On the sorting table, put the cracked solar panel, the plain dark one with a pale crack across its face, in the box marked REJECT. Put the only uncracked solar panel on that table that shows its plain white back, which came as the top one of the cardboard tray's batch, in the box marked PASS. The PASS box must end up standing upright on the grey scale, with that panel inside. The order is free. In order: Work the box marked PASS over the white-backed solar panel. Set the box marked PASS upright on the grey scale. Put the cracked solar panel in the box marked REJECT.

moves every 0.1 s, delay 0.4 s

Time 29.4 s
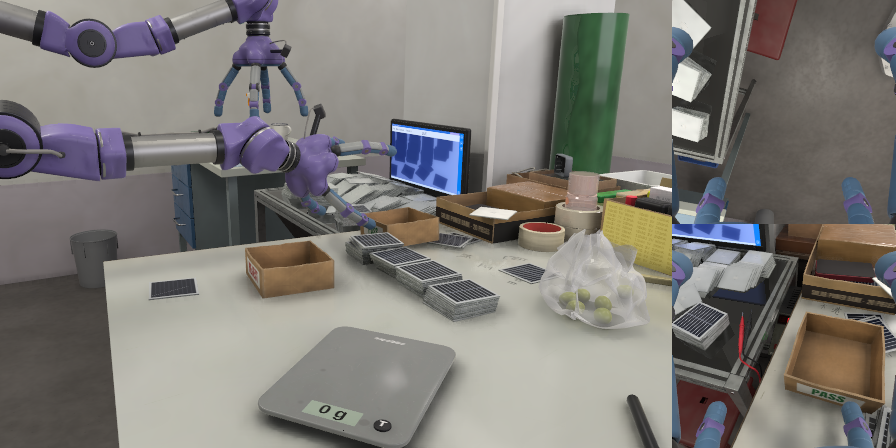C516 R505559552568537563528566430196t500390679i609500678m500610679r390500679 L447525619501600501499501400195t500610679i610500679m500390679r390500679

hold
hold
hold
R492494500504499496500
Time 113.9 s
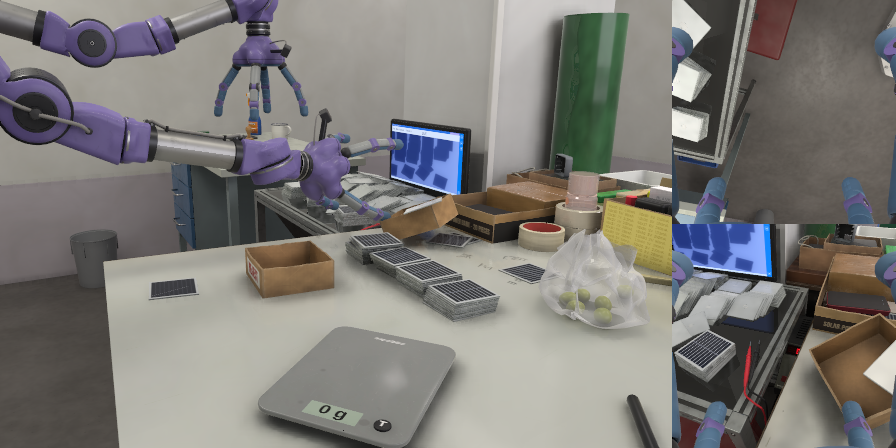C516 R510558562568524569539569438196t500390679i610500678m500610679r390500679 L447525619501600500499500400195t500610679i610500679m500390679r390500679

R490500506500498500500
Rm500501500
hold
R500500500
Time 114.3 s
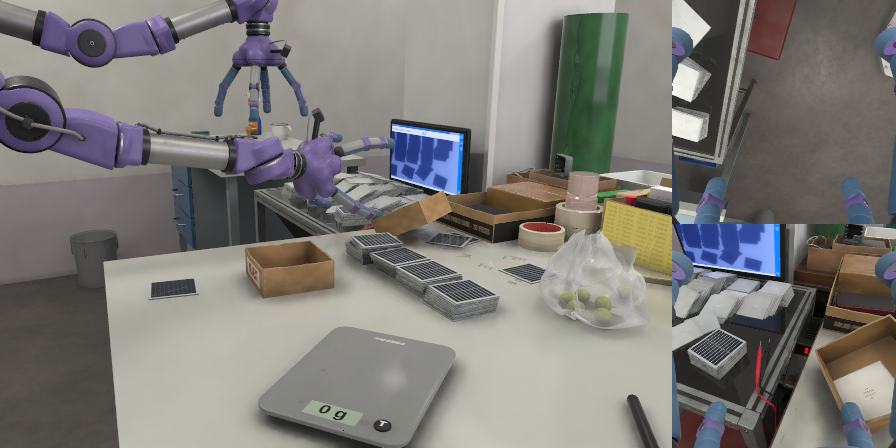C516 R506557565567523570540569439196t500390679i610500678m499610679r390500679 L447525619501600500499500400195t500610679i610500679m500390679r390500679

hold
Rm500499500
R501500499
R502500498
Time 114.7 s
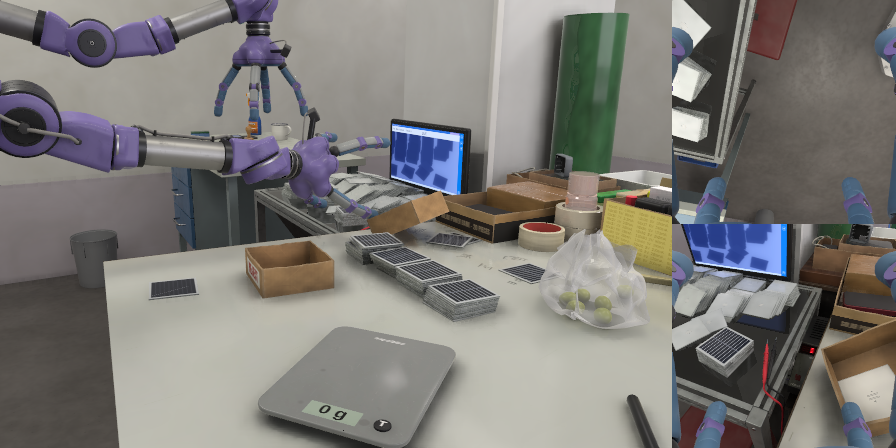C516 R504558566566523571541568440196t500390679i610500678m499610679r390500679 L447525619501600500499500400195t500610679i610500679m500390679r390500679

R503499498501501500500
R504499498m500501500
R504499497
R504499497
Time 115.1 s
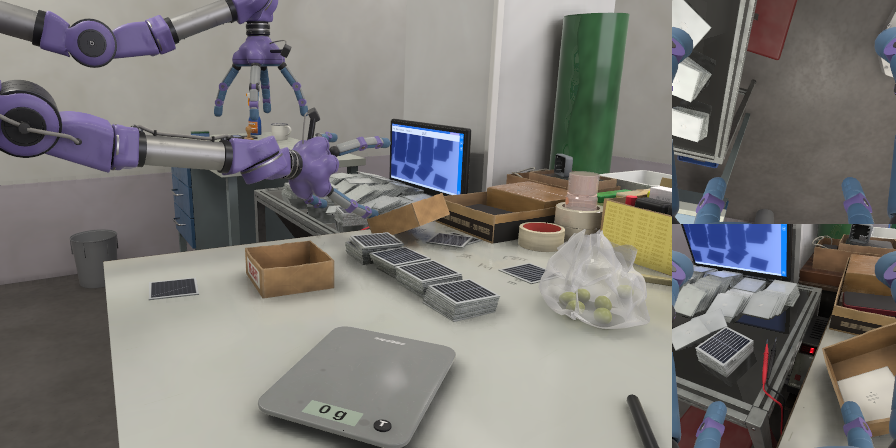C516 R504558565566523571541568440196t500390679i610500678m500609679r390500679 L447525619501600500499500400195t500610679i610500679m500390679r390500679

R504500498500501500500
R504500498
R503500498
R503500498
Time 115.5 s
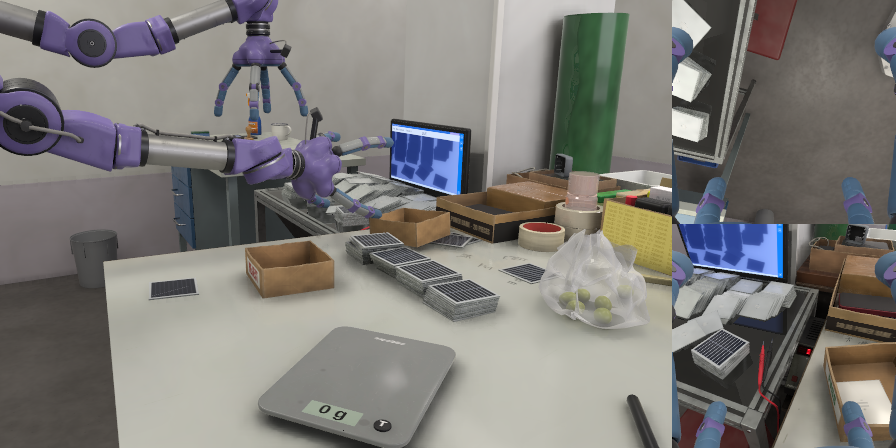C516 R506557564567523571541569440196t500390679i610500678m500610679r390500679 L447525619501600500499500400195t500610679i610500679m500390679r390500679

R503499499
R504498500
R504497500
R505497500500501500500
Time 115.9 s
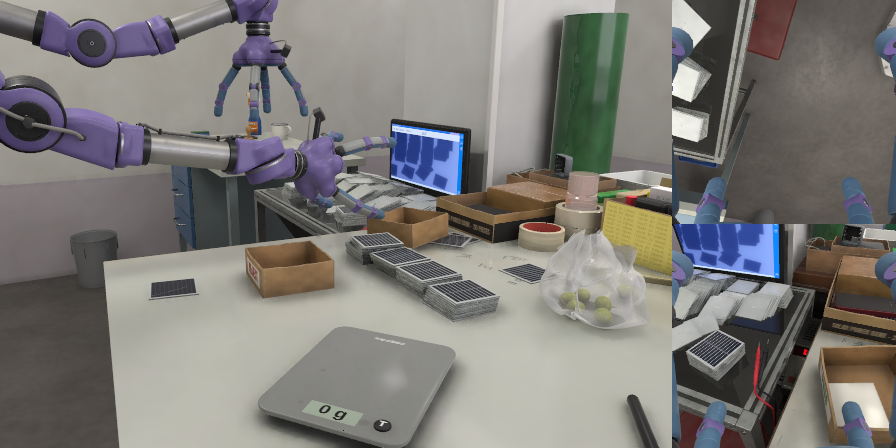C516 R507557563567523570540569439196t500390679i610500678m500610679r390500679 L447525619501600500499500400195t500610679i610500679m500390679r390500679

R506498501
R507499502
R506500501
R503501499
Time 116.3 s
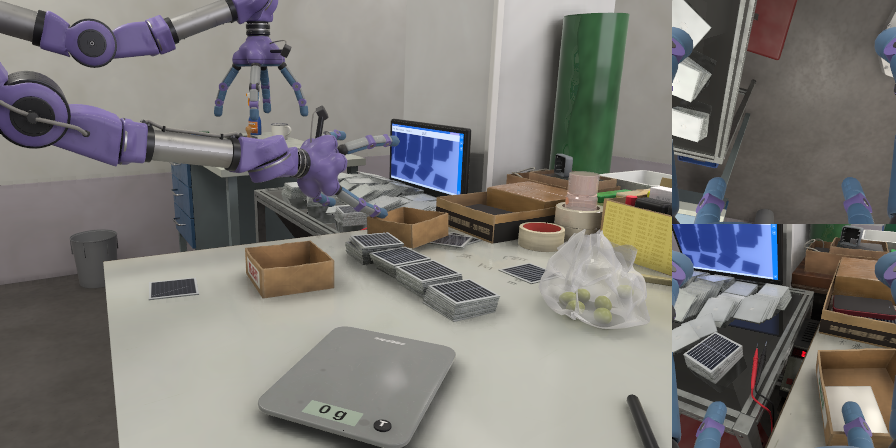C516 R509556563567523570540569439196t500390679i610500678m500610679r390500679 L447525619501600500499500400195t500610679i610500679m500390679r390500679

hold
hold
hold
R499502504
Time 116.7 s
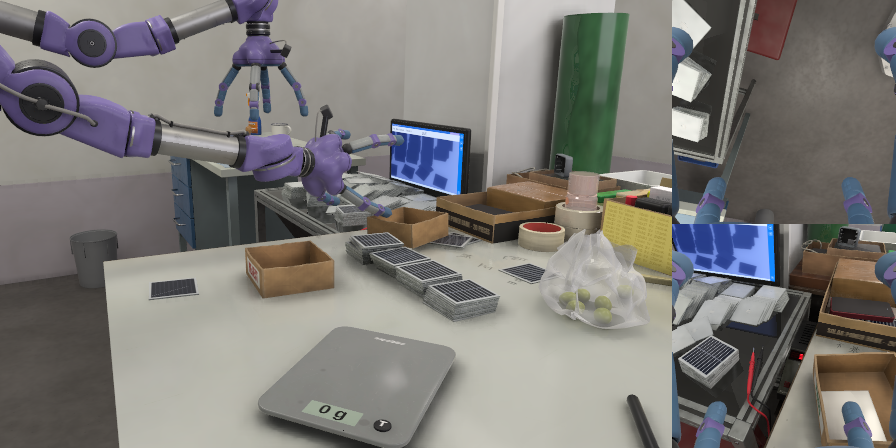C516 R511556564568523570540569439196t500390679i610500678m500610679r390500679 L447525619501600500499501400195t500610679i610500679m500390679r390500679

R497504507500499500500
R496505508
R496504507
R495502508500499501500
R494501508
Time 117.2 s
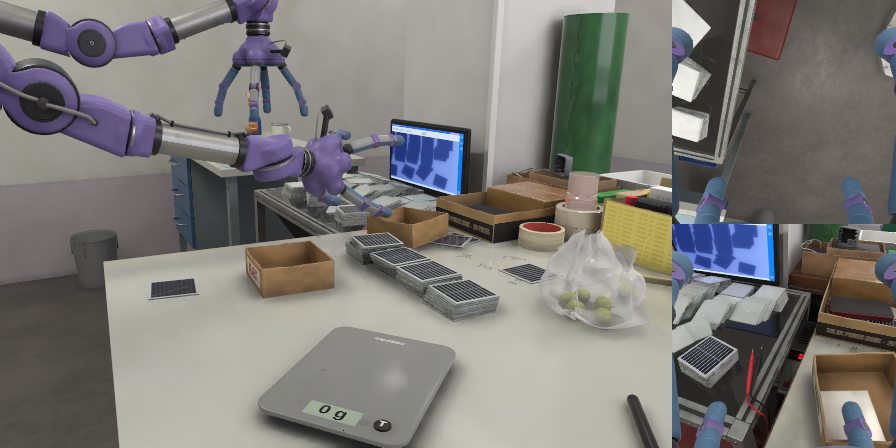C516 R511556564568523570540569439196t500390679i610500678m500610679r390500679 L447525619501600500499500400195t500610679i610500679m500390679r390500679

R494500508500498500500
R494501509
R494500509500498500500
R493500509
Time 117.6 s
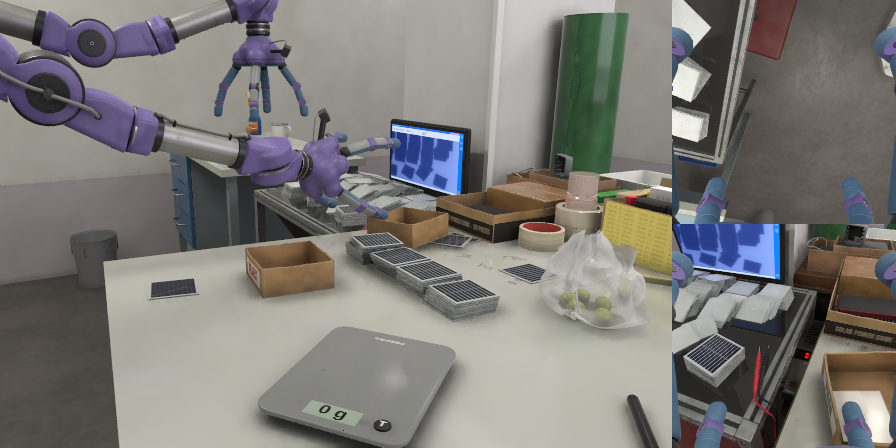C516 R509558567567523571540569440196t500390679i610500678m500610679r390500679 L447525619501600500499500400195t500610679i610500679m500390679r390500679

R493500509500499500500
R493500509500499500500
R492500508500498500500
R492500507500498500500
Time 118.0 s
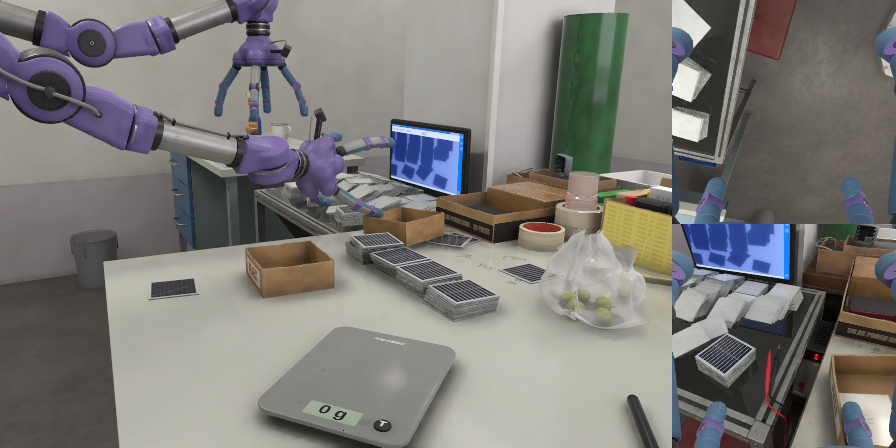C516 R506558571565523572542569441196t500390679i610500678m500610679r390500679 L447525619501600500499500400195t500610679i610500679m500390679r390500679

R491500507500498500500
R490500507500497500500
R490500506500497500500
R490500505500497500500
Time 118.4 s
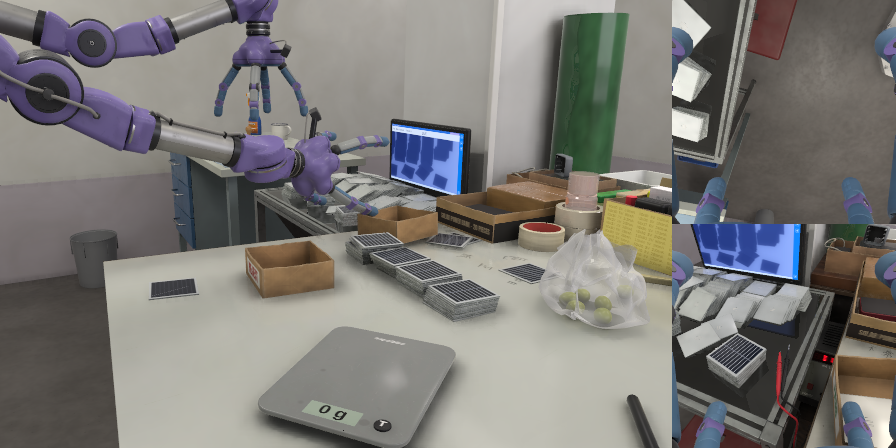C516 R503558575564523574543569441196t500390679i610500678m500610679r390500679 L447525619501600500499500400195t500610679i610500679m500390679r390500679

R490500505500497500500
R491500505
R494500504500499500500
hold
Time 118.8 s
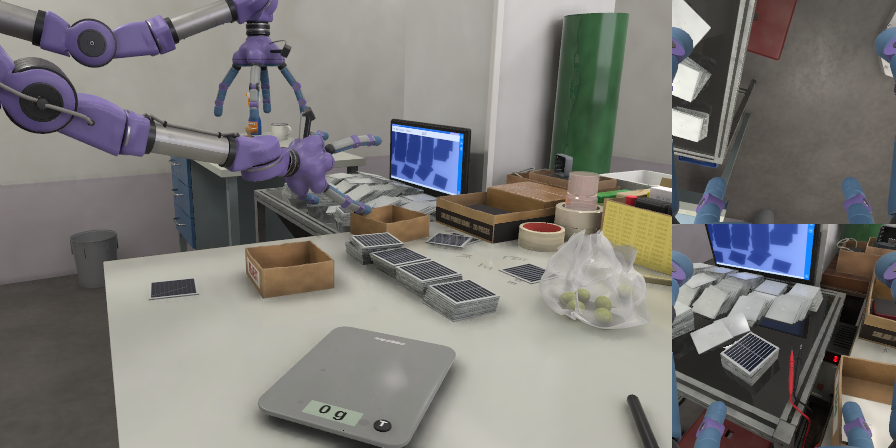C516 R499558577561523576545569443196t500390679i610500678m500610679r390500679 L447525619501600500499500400195t500610679i610500679m500390679r390500679

hold
hold
R501498499
R502496498
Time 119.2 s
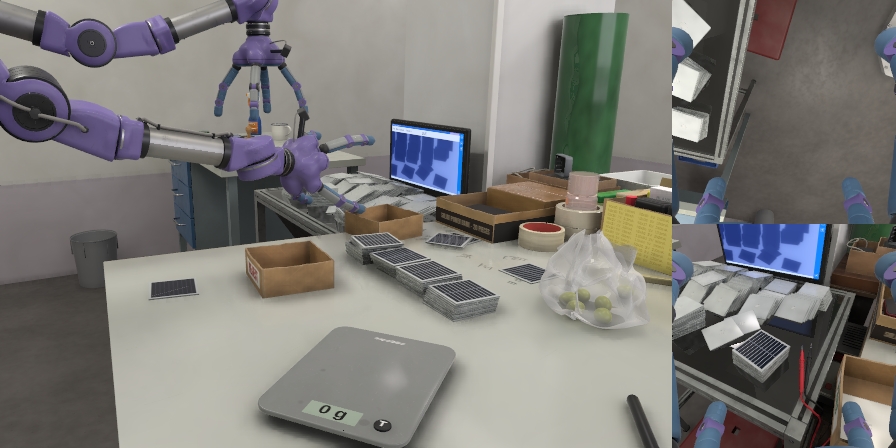C516 R495558579559523577547568444196t500390679i610500678m500610679r390500679 L447525619501600500499500400195t500610679i610500679m500390679r390500679

R503492497500499500500
R503489496
R503487495500499500500
R502488496
R501492497
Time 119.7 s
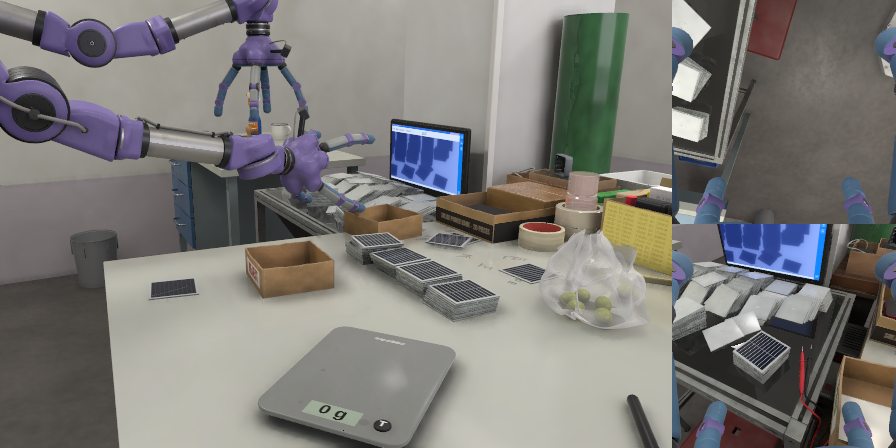C516 R496557579559523578547569444196t500390679i610500678m500610679r390500679 L447525619501600500499500400195t500610679i610500679m500390679r390500679

R500497499
hold
hold
R503503490498501503500t500512499i487500500m500488500r512500500
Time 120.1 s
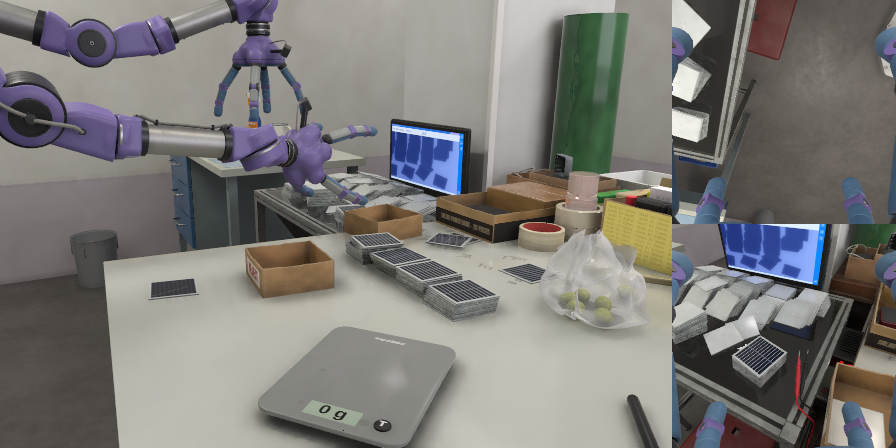C516 R497552577558523578547569445196t500390679i610500678m500610679r390500679 L447525619501600500499500400195t500610679i610500679m500390679r390500679

R505506480495503506500
R506509475493505508500t500510500i488500500m500489500r511500500
R505509476492506508500t500506500i488500500m500489500r511500500
R505510477492507508500t500506500i488500500m500489500r512500500
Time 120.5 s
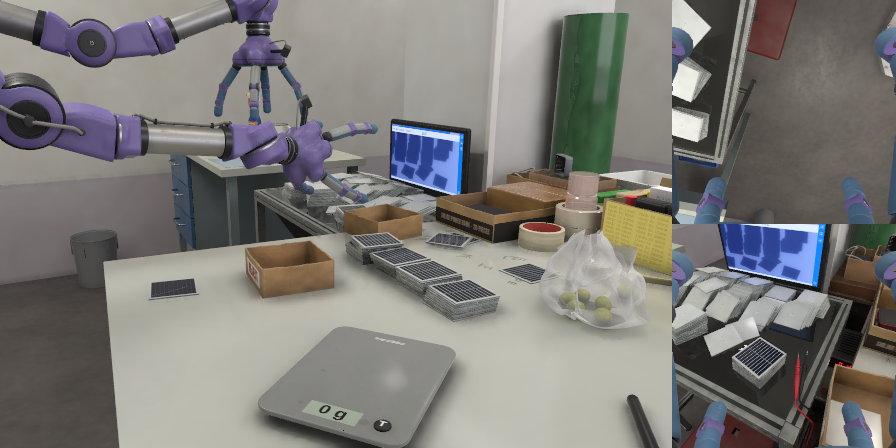C516 R497551577558523578547569445196t500390679i610500678m500610679r390500679 L447525619501600500499500400195t500610679i610500679m500390679r390500679

R505509477493508508500t500506500i488500500m500489500r511500500
R505508476493508508500t500507500i488500500m500489500r511500500
R505508476492508508500t500508500i488500500m500489500r512500500
R505508477492509507500t500508500i488500500m500489500r512500500
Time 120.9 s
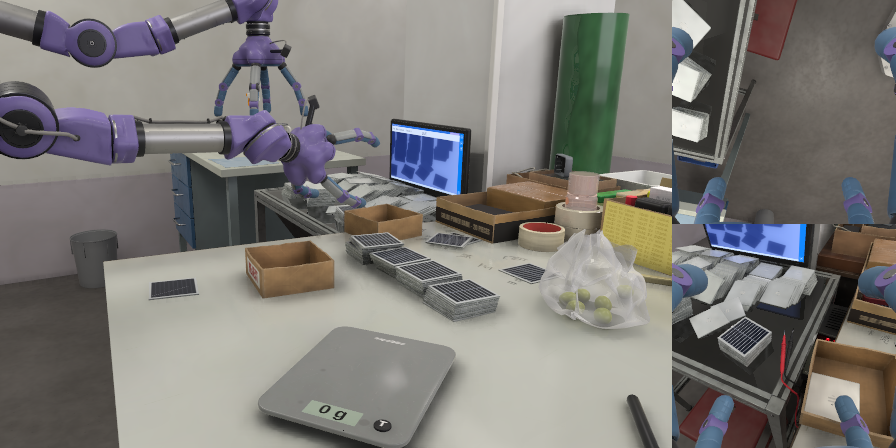C516 R499555568559536572537567436171t500404679i593500679m500595679r406500679 L447525619501600500499500400195t500610679i610500679m500390679r390500679

R504509478493509507500t500509500i488500500m500489500r512500500
R503512482493508507500t500509500i488500500m500488500r512500500
R503514487493507507500t500509500i488500500m500488500r512500500
R501515495494505506500t500509500i488500500m500488500r512500500
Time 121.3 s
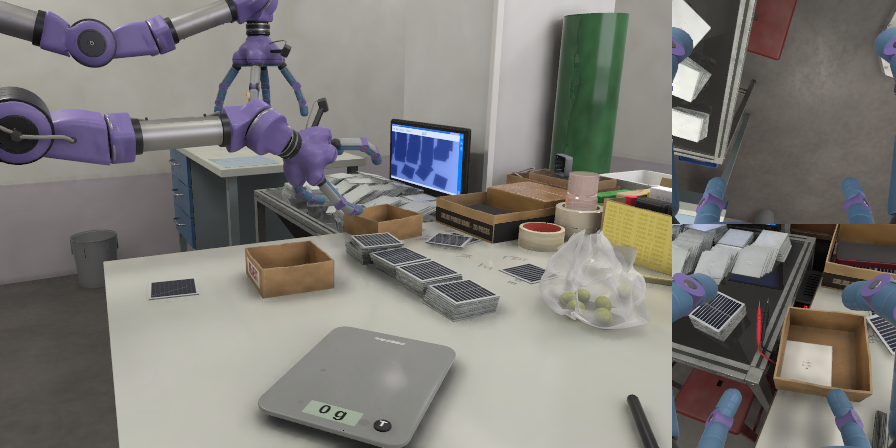C516 R502559557562550561522563425147t500414679i577500679m500580679r421500679 L447525619501600500499500400195t500610679i610500679m500390679r390500679

R499515499495504505500t500511500i488500500m500488500r512500500
R499509501t500512500i488500500m500488500r512500500
R500504500499501501500t500512500i488500500m500487500r513500500
Rt500512500i488500500m500487500r513500500
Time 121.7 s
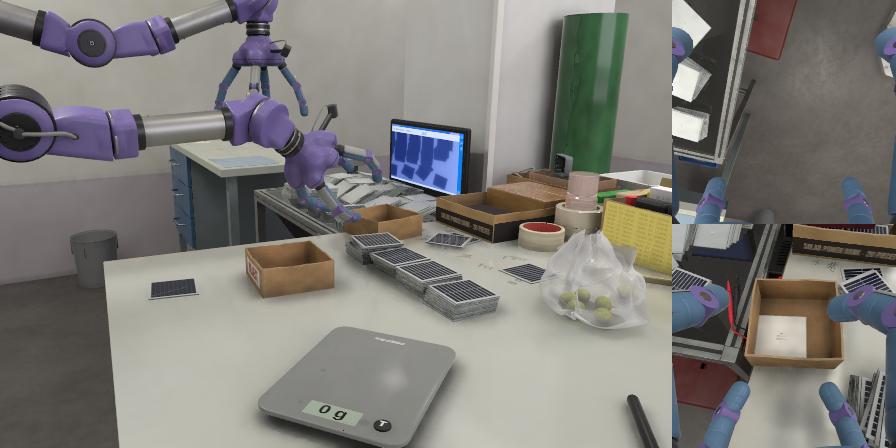C516 R504565549563562548507556418122t500425679i563500679m500566679r436500679 L447525619501600500499500400195t500610679i610500679m500390679r390500679

R500500500t500512500i488500500m500487500r513500500
Rt500513500i495500500m500488500r507500500
Rt500513500i494500500m500494500r506500500
Rt500513500m500495500r504500500
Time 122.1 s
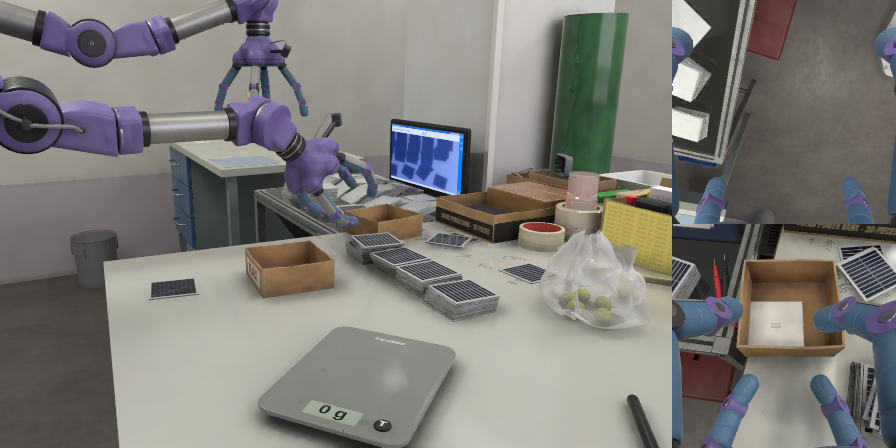C516 R504569548561567542502553415092t500440679i548500679m500551679r450500679 L447525619501600500499500400195t500610679i610500679m500390679r390500679

Rt500503499i493500498m500493498r507500498
Rt500509496i483500493m500482493r518500493
R501501500t500505499i494500498m500494498r506500498
R503508501t500511497i490500496m500490496r510500496
